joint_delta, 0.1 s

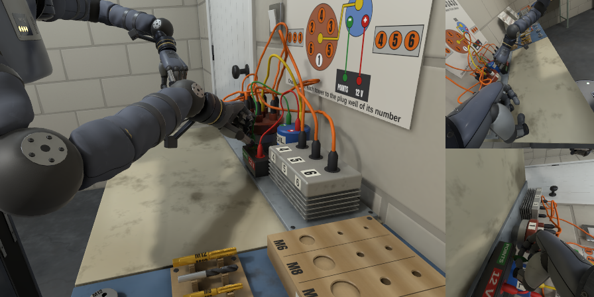R joints 32 34 -57 105 14 -42 -26, 575 -77 64, 74 -17 -65, 23 97 0, 0, tips 17 36 107, 18 56 110, 6 46 62, -10 43 56, -22 42 51. L joints 89 76 -108 116 115 -48 -42, 393 242 142, -16 -6 -98, -34 94 0, 11, tips 17 -29 106, 18 -65 107, 7 -44 74, -10 -40 66, -22 -39 59. Torso joints 786. Base. Camera 372 -721 321, 18 91 -37, 98 -21 -6

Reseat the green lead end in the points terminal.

R497499499495498505500501t503524483i506475480m500500499r500500500l500500500 L500499500498501500500501t500500500i500500500m500500499l500500500 B500500500
